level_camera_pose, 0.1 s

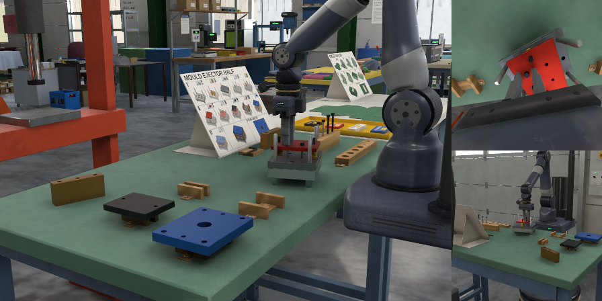R 164 287 1311, 1 100 0, 45 0 89, 22. Base. Camera 1252, 0 23 97, 100 1 0
R541572578501600500545500589022 B500500500

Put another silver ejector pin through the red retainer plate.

R541568579501600500545500589022
